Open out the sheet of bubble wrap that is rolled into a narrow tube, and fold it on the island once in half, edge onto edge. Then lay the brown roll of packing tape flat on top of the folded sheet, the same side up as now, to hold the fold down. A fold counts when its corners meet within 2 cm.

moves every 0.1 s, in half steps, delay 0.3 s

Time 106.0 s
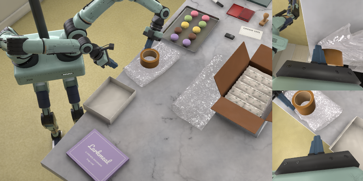C552 R476855561558580515524501403000e372789533 L515869599463575445582499443000e480779618

R586518523
R577526520
R550534512
R525538505500500500500
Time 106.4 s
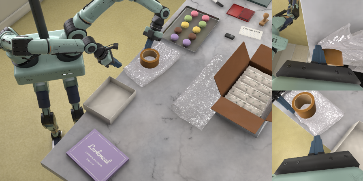C552 R481856563558580515524501403000e379792535 L515869599463575445582499443000e480779618

R507538500
R501536497
R498532497
R498526497
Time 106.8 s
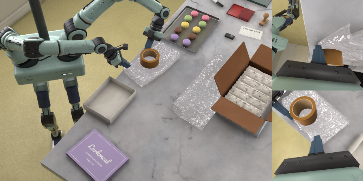C552 R492861566558580515524501403000e388798538 L515869599463575445582499443000e480779618

R499514498
R500500500
R501488502
R503480501
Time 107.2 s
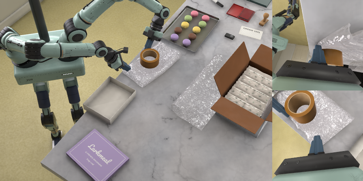C552 R492866566558580515524501403000e389800538 L515869599463575445582499443000e480779618

R503478501
R503476501
R501470502
R493464500
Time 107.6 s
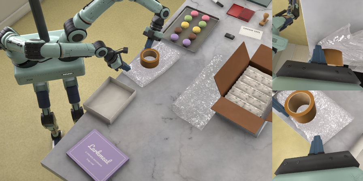C552 R492865566558580515524501403000e388800538 L515869599463575445582499443000e480779618

R472462495
R449466486
R429474481
R420484479
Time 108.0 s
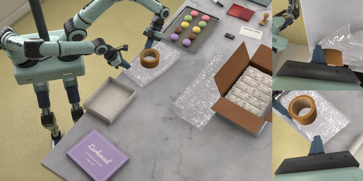C552 R492861566558580515524501403000e388798538 L515869599463575445582499443000e480779618

R433492483
R449498486
R474500494
hold
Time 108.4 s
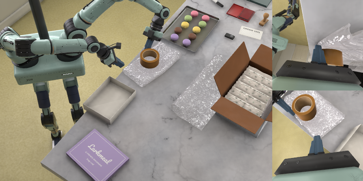C552 R482856563558580515524501403000e378792534 L515869599463575445582499443000e480779618

R497500499
hold
hold
hold
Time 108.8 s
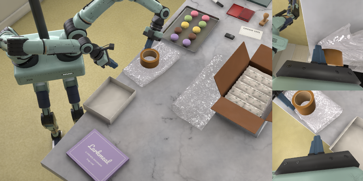C552 R476855561558580515524501403000e372789532 L515869599463575445582499443000e480779618

L501498502
L502486503
L506470505
L512454511
L529440524500498500500
L549436539500494500500
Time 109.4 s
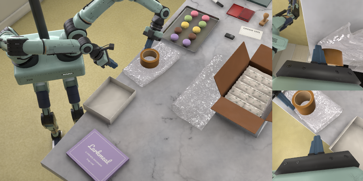C552 R476855561558580515524501403000e372790532 L516868599463575446582500443000e480779618

L569450552501484502500
L581468554503474501500
L581488551503466501500
L573498542502466499500
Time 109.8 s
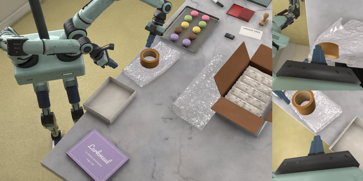C552 R476855561558580515524501403000e372790532 L519860602464575445583500444000e479778618

L553502531502472499500
L537504523502480499500
hold
L511502505
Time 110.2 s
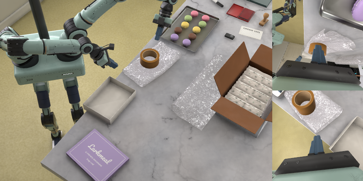C552 R476855561558580515524501403000e372790532 L532856611472576441591501458000e483783623

L503500501
hold
hold
hold
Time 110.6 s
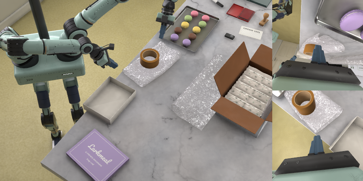C552 R476855561558580515524501403000e372790532 L537856614478577440594501466000e484786624

hold
L500498500
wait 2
L497506492
L497514485e496496501
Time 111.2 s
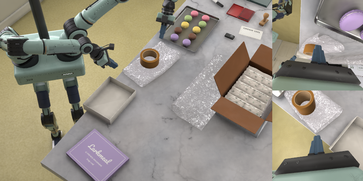C552 R476855561558580515524501403000e372790532 L537856614478577440594500466000e484786624

L496524476500498500500
L496528476
L498530482
L499530491
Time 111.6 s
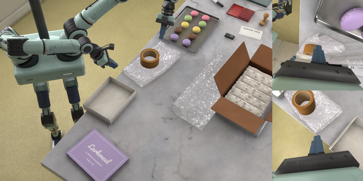C552 R476855561558580515524501403000e372790532 L537857612478576440594500466000e484785624

L501530497
L501530502
L501526502
L501522502
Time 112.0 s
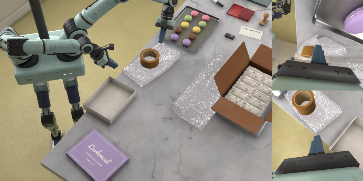C552 R476855561558580515524501403000e372789532 L536862609478577439594501467000e484785624

L501514502
hold
L500498500
L500490500
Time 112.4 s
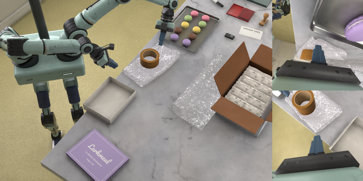C552 R476855561558580515524501403000e372789532 L536866610478577439594501467000e486787624

L499482498
L499476498
L500472500
L498470504
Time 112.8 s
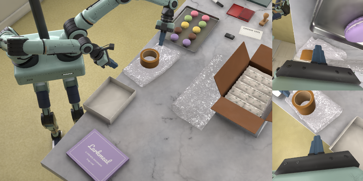C552 R476855561558580515524501403000e372789532 L536866610478577439594501467000e486788625

L498466518
L501464533
L501466540
L502472538
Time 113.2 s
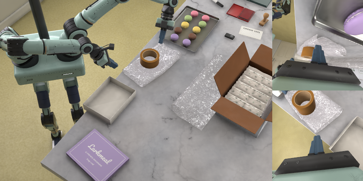C552 R476855561558580515524501403000e372789532 L536862610478577439594500467000e484786624

L500482524
hold
hold
hold
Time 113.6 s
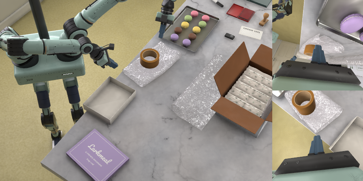C552 R476855561558580515524501403000e372789532 L536857615478577440594500467000e484785626

L502500499499504498500
L504500499499510498500
L506500498500522500500
L508502497498532501500
L509502496498540501500
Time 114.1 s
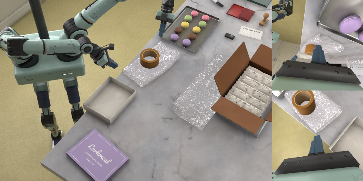C552 R476855561558580515524501403000e372789532 L536855617478577440594500466000e484785626

L511502495498546501500
L512502497498548501500
L514502495498550501500
L512502497497544502500
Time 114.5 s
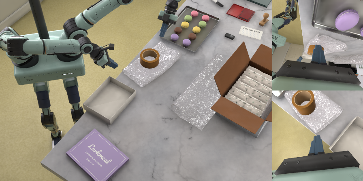C552 R476855561558580515524501403000e372789532 L538856616468576444587500450000e487791627

L509502496497534502500e525570505
L504502499498520501500e513548523
L501500502500510500500
L499498503501506497500e498510526
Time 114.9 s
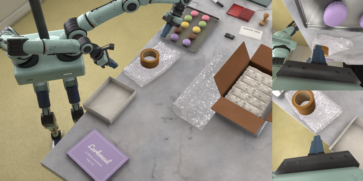C552 R476855561558580515524501403000e372789532 L540856616453575454570500429000e494803626

L500498500
hold
R500500500
hold
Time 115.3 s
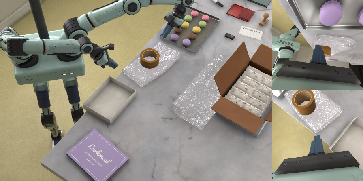C552 R476855561558580515524501403000e372790532 L540856616450575457565500424000e496809629

hold
R494490502500500500515 L496490508500496500512
R485476506500500500540 L490478517500490500540
R474456511500500500538 L479454536500480500538
R462442516500500500540 L470434552502472499540
